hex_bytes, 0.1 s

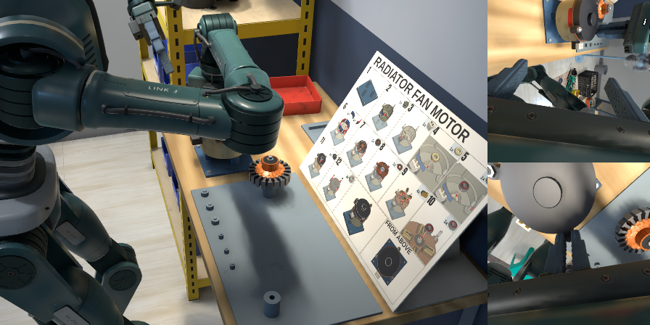R -48 589 967, -1 100 0, 96 1 -28, 9. L -182 532 1179, 40 59 -70, -5 -75 -66, 110. Base. Camera 711, 0 57 82, 100 -1 0

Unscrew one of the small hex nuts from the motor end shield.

800800800800800800C72800800800800800800000800800800
